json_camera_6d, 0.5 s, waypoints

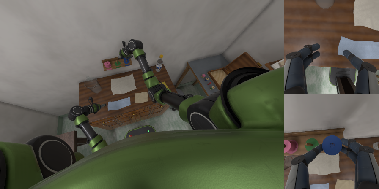R -146 -330 833, -15 -13 98, 96 -25 12, 40, tips 0 -28 145, 12 30 147, -12 28 147. L -368 101 819, -11 0 99, 96 -25 11, 60, tips 0 39 145, 12 -38 146, -12 -38 146. Base. Camera 1052, 0 -41 -91
{"right": {"position": [-0.146, -0.330, 0.833], "rotation": [-0.232, -0.960, -0.159, 0.960, -0.252, 0.118], "gripper": 0.040, "thumb": [0.000, -0.028, 0.145], "index": [0.012, 0.030, 0.147], "middle": [-0.012, 0.028, 0.147]}, "left": {"position": [-0.368, 0.101, 0.819], "rotation": [-0.246, -0.969, -0.023, 0.963, -0.247, 0.111], "gripper": 0.060, "thumb": [0.000, 0.039, 0.145], "index": [0.012, -0.038, 0.146], "middle": [-0.012, -0.038, 0.146]}, "base": [0.000, 0.000, 0.000]}

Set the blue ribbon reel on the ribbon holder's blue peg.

{"right": {"position": [-0.150, -0.335, 0.852], "rotation": [-0.231, -0.959, -0.162, 0.961, -0.251, 0.119], "gripper": 0.025, "thumb": [0.000, -0.013, 0.141], "index": [0.012, 0.016, 0.144], "middle": [-0.012, 0.016, 0.144]}, "left": {"position": [-0.368, 0.102, 0.818], "rotation": [-0.245, -0.969, -0.024, 0.963, -0.246, 0.112], "gripper": 0.060, "thumb": [0.000, 0.040, 0.145], "index": [0.012, -0.038, 0.146], "middle": [-0.012, -0.038, 0.146]}, "base": [0.000, 0.000, 0.000]}
